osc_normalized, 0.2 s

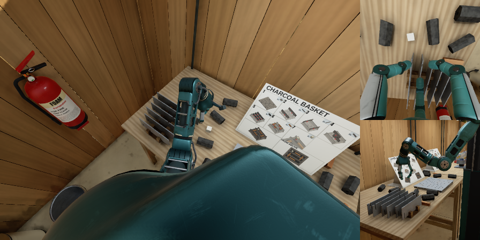R 321 -396 170, -1 1 -100, 21 98 0, 44, tips 0 -30 152, 26 15 152, -26 15 152. Base. Camera 80 -46 806, 38 -35 -86, -67 -74 0

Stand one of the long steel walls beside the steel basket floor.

[0.241, 0.003, -0.041, 0.007, -0.009, 0.134, 0.40, 0.000, 0.000, 0.000, 0.000, 0.000, 0.000, 0.000, 0.000, 0.000, 0.000, 0.000, 0.000]
